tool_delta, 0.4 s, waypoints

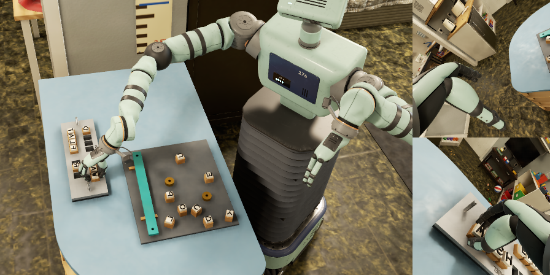R -250 1274 1031, 0 100 -1, -95 0 -30, 27, tips 12 20 105, 17 59 105, 4 60 105. L 352 973 841, 0 100 0, 63 0 78, 81, tips 13 10 103, 18 -89 104, 3 -90 105. Base. Camera 1308, 5 72 69, 100 -8 0

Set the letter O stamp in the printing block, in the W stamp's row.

R500500497500500500504t500497500i500500500m500500500 L500500500500500500500 B500500500
